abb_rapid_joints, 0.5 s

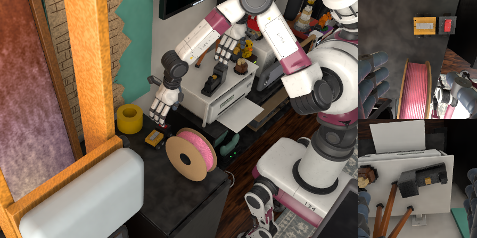R joints 151 -5 51 88 -36 -62 -28, 528 61 325, 0 0 -100, 0 100 0, 126, tips 0 -75 145, 23 74 147, 0 74 147, -23 74 147. L joints 148 -5 -41 108 53 -43 25, 527 443 232, 7 1 -100, 8 -100 0, 78, tips 0 49 145, 23 -47 147, 0 -47 147, -23 -47 147. Torso joints 130. Camera -121 1204 1206, 43 -56 -71, -74 -67 8
T_ROB_R: MoveAbsJ [151.0,-5.0,51.2,88.4,-35.6,-61.9,-28.0], vmax, fine, tool0;
T_ROB_R: g_MoveTo 126.1;
T_ROB_R: Set_thumb [0.0,-75.3,145.1];
T_ROB_R: Set_index [23.0,73.6,146.7];
T_ROB_R: Set_middle [0.0,73.6,146.7];
T_ROB_R: Set_ring [-23.0,73.6,146.7];
T_ROB_L: MoveAbsJ [148.4,-4.8,-40.9,108.0,52.9,-43.2,25.4], vmax, fine, tool0;
T_ROB_L: g_MoveTo 78.0;
T_ROB_L: Set_thumb [0.0,49.0,144.6];
T_ROB_L: Set_index [23.0,-46.7,146.5];
T_ROB_L: Set_middle [0.0,-46.7,146.6];
T_ROB_L: Set_ring [-23.0,-46.7,146.6];
Set_torso [129.7];

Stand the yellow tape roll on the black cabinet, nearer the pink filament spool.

T_ROB_R: MoveAbsJ [150.9,-5.0,51.2,88.3,-35.6,-62.0,-28.1], vmax, fine, tool0;
T_ROB_L: MoveAbsJ [137.7,1.2,-35.0,91.4,62.7,-34.8,34.5], vmax, fine, tool0;
T_ROB_L: g_MoveTo 78.2;
T_ROB_L: Set_thumb [0.0,48.8,144.6];
T_ROB_L: Set_index [23.0,-47.1,146.5];
T_ROB_L: Set_middle [0.0,-47.0,146.6];
T_ROB_L: Set_ring [-23.0,-47.0,146.6];
